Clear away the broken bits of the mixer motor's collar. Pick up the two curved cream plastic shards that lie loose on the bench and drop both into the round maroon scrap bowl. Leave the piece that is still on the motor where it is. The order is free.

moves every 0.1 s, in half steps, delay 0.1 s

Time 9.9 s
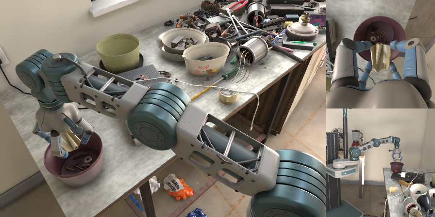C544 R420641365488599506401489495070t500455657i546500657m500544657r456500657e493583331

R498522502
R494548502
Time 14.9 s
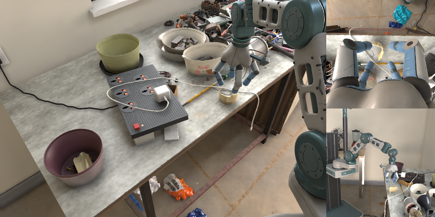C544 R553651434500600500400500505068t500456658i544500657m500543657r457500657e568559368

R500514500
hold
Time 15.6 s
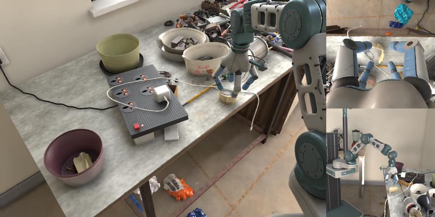C544 R553655434500600500400500507068t500456658i544500657m500543657r457500657e568560370

R496570498500504500500
R500558500
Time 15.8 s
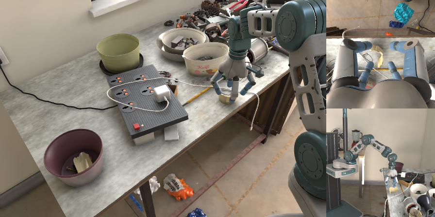C544 R552662434500600500400500509068t500456658i544500657m500543657r457500657e566563372

R502540502500502500500
R502520500
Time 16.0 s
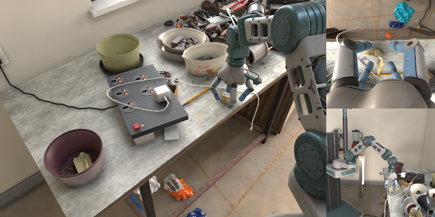C544 R552669434500600500400500510068t500456658i544500657m500543657r457500657e566565374

hold
R500500500
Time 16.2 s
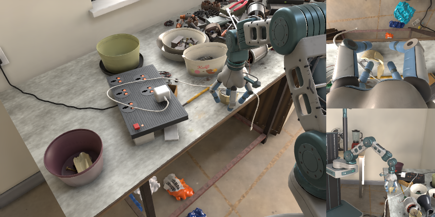C544 R552671434500600500401500510068t500456658i544500657m500543657r457500657e566567375

Rt500506500i494500500m500495500r505500500
Rt500512500i488500500m500489500r511500500
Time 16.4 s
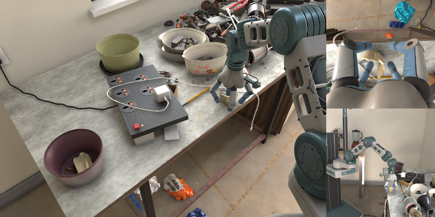C544 R552671434500600500401500510067t500457658i543500657m500543657r457500657e566567375

R500500498t500512500i488500500m500489500r511500500
Rt500513500i488500500m500489500r511500500
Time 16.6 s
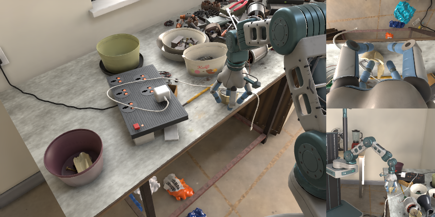C544 R552671434500600500401500510052t500465658i536500657m500536657r464500657e566567375

Rt500513500i488500500m500489500r511500500
Rt500513500i488500500m500489500r511500500
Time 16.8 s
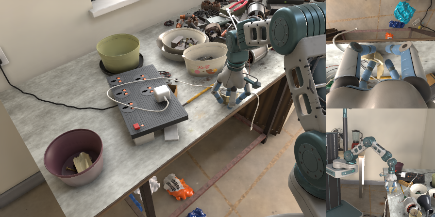C544 R552671434500600500401500510038t500473658i529500658m500530657r470500657e566567375

Rt500512500i488500500m500489500r512500500
Rt500506500i492500500m500488500r511500500
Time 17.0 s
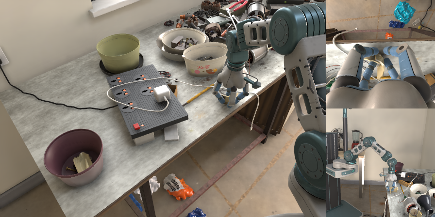C544 R552671434500600500401500510025t500480658i522500658m500524658r477500657e566567375

Rt500500499i495500500m500501499r505500500
Rt500506497i498500499m500495497r503500498
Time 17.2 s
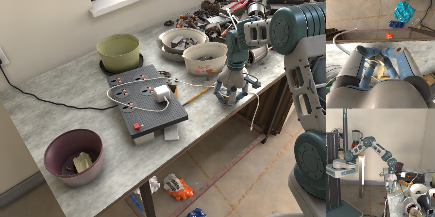C544 R552671434500600500401500510023t500481659i517500658m500523660r480500659e566567375

Rt500510496i494500497m500490495r507500496
R500500500i494500496m500488495
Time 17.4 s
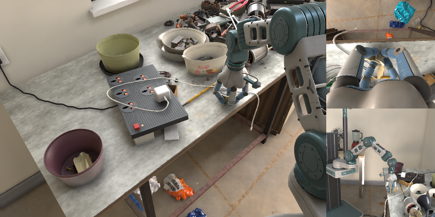C544 R552671434500600500401500510023t500482658i515500657m500524658r480500658e566567375

Rr508500496
Ri498500499
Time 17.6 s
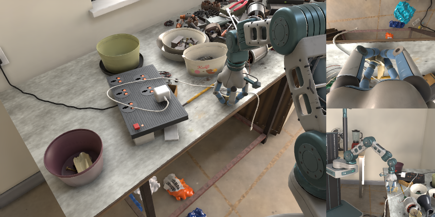C544 R552671434500600500401500510022t500482659i511500655m500524658r480500658e566567375

R500496500
R500484500
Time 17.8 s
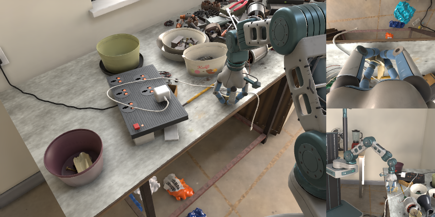C544 R552671434500600500401500510022t500482659i510500654m500524658r481500658e566567375

R500466500
R502444500
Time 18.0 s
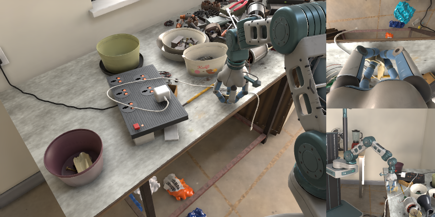C544 R552669434500600500401500510022t500482659i510500654m500524658r481500658e566566374

R502428500
R502422500
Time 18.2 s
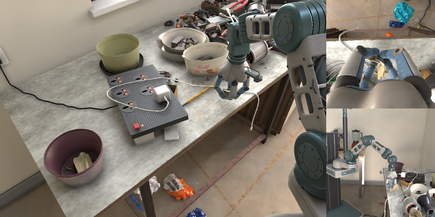C544 R552663434500600500401500510022t500482659i510500654m500524658r481500658e566564373

R500430500t500509496i499500499m500487495r509500496
R500456500t500510495i498500498m500486494r511501495
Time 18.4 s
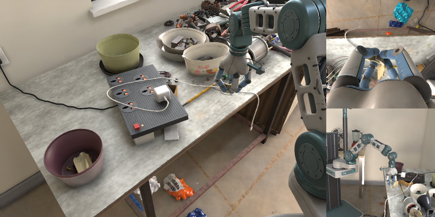C544 R552654434500600500401500510022t500482659i510500654m500524658r481500658e567561370

Ri497500498
Ri498500499
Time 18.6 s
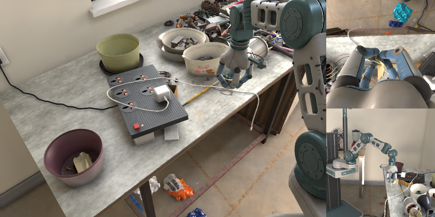C544 R552651434500600500401500510022t500483658i509500653m500524658r481500658e567559368

hold
Rr511501494
R498484498
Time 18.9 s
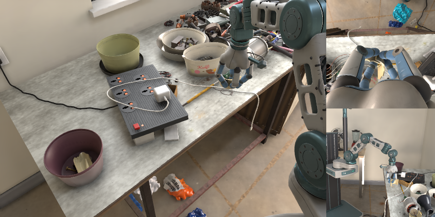C544 R552651434500600500401500510022t500483658i508500653m500524658r481500658e567559368

R494456494
R477432484
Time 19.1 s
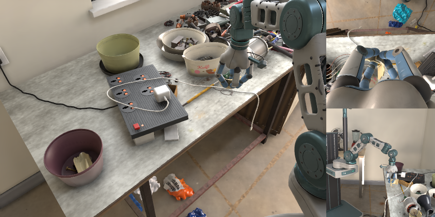C544 R552650434500600500401500510022t500483658i508500653m500524658r481500657e567559368

R451428470
R427440460
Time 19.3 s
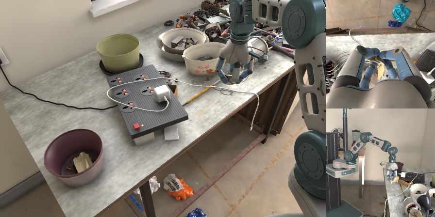C544 R551643432500600500401500510022t500483658i508500653m500524658r481500657e567556365

R412460455
R406476453t500509496r511501495
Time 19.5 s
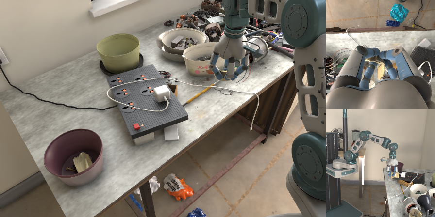C544 R543636428500600500401500510022t500483658i508500653m500524658r481500657e564554361

R404488451
R404494451r511501495
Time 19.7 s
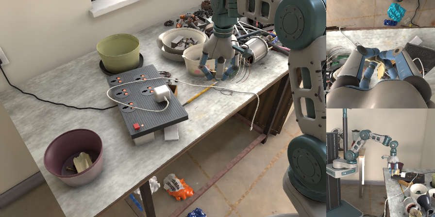C544 R534634423500600500401500510022t500483658i508500653m500524658r481500657e559552358

R404498451r511501495
R404502451i499501499r511501495
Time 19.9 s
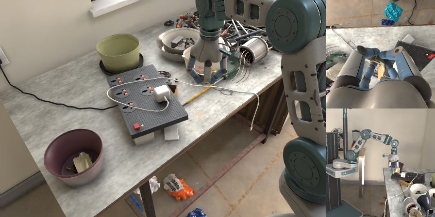C544 R523633418500600500401500510022t500483658i508500653m500524658r481500657e555552355

R404504449i499501499r511502495
R404504447i499501499r511502495e444502474
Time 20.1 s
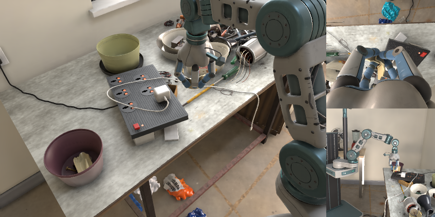C544 R513633413500600500401500511022t500483658i508500653m500524658r481500657e550552353

R406502449i499501500r511502495
R404500449i499501500r511502495
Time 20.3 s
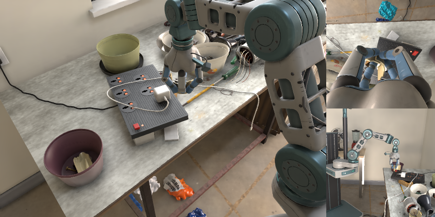C544 R503633408500600500401500510022t500483658i508500652m500524658r481500657e544552350

R404500449i499501500r511502495
R404500447i499501499r511502495
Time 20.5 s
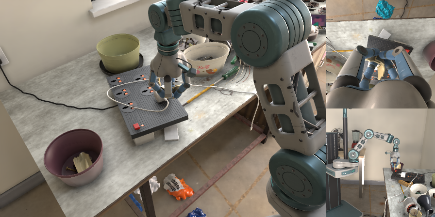C544 R493634402500600500401500510022t500483658i508500653m500524658r481500657e538553348

R403500445i499501499r511502495
R406500447i499501499r511502495
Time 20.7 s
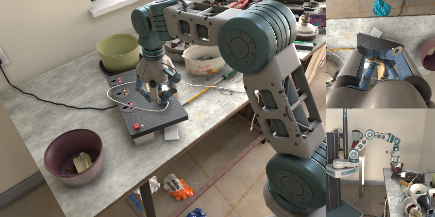C544 R483634397500600500401500510022t500483658i508500653m500524658r481500657e532554346

R404500449i499501499r511502495
R402502450i499501500r511502495
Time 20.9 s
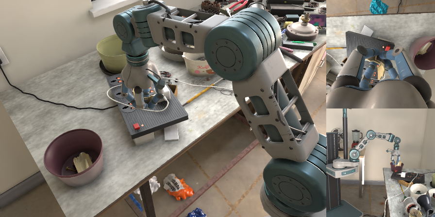C544 R473634391500600500401500510022t500483658i508500652m500524658r481500657e526557344

R401504446i499501500r511502495
R401502446502498504500i499501500r511502495
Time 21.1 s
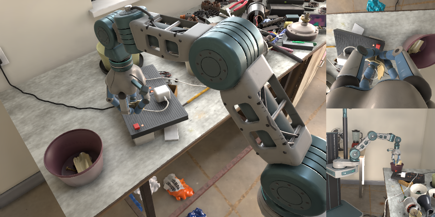C544 R463634386500600500401500510022t500483658i508500652m500524658r481500657e520560342

R404500447504498506500i499501499r511502495
R406500447505500510500i499501499r511502495
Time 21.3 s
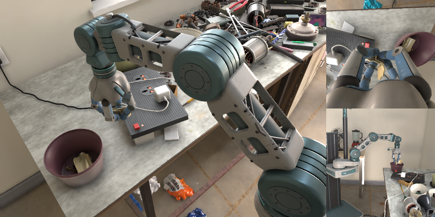C544 R453634380500600500401500510022t500483658i508500653m500524658r481500657e513564340

R405502445505500510500i499501499r511502495
R406508447505500510500i499501499r511502495
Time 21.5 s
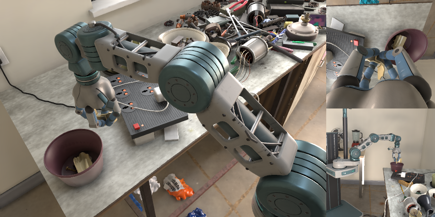C544 R443634375497600502401497510021t500483658i507500652m500524658r481500657e507567337

R406516449505500510500i499501499r511502495
R420526458503500510500i499502499m500486494r511502495
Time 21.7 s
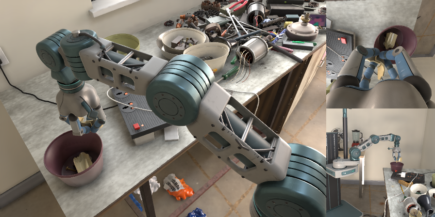C544 R433635369494600503401494510021t500483658i507500652m500524658r481500657e501572334

R442534470503500510500i499502500r511502495
R467530485i499502500r511502495
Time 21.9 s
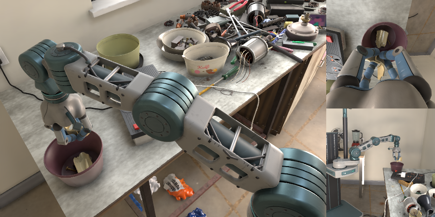C544 R424637364491600504401491510021t500483658i507500652m500524658r481500657e495579331

R485516493i499502500r511502495
Rt500508496i499502499r511502495
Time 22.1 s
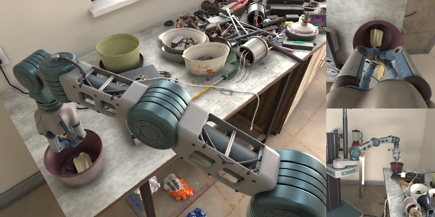C544 R420641362489599505401489510021t500483658i507500652m500524658r481500657e493582329

Ri499502499r511503495
Ri499502499r511503495
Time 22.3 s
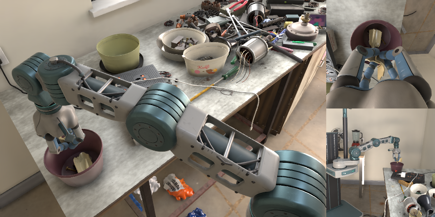C544 R419641362489599505401488510021t500483658i507500652m500524658r481500657e493582329

R500504500i499502500r511503495
R500524502500500498500t500508497i499502500r511503495
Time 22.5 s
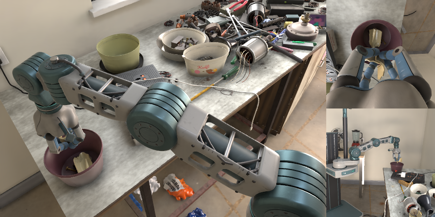C544 R419641362488599505401488510021t500483658i507500652m500524658r481500657e493582329

R500548502500500496500i499502500r511503495
R500570500498500496500i499502499r511503495
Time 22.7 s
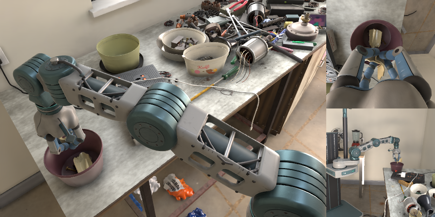C544 R419643362489599505401488510021t500483658i507500652m500524658r481500657e492583329

R502578500498500496500i499502499r511503495
R502568500498500496500i499502499r511503495
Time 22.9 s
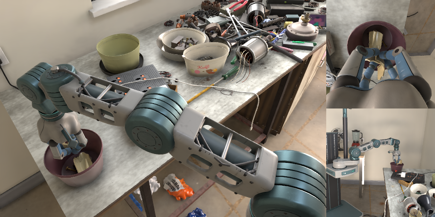C544 R419650362491599505401490510021t500483659i507500652m500523658r481500657e492585330

R500552498498500496500t500506497i499501499m500489495r508502496
R498526500t500502499i500501500m500496499r503501499
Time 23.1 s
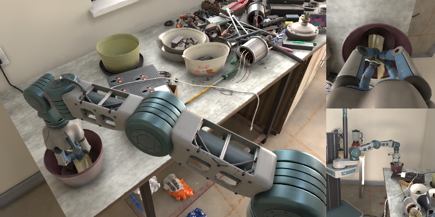C544 R420658362492600504401492510021t500483659i507500652m500523658r481500657e491589331

R500508502t500499500i501500500m500501500r499500500
Rt500497500i503500501m500503500r497500500
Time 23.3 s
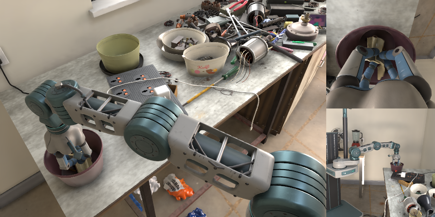C544 R419662362493600503401493510022t500482659i507500652m500524658r480500657e490592331

Rt500495500i506500501m500505500r495500500
Rt500486498i520500503m500516499r483500499
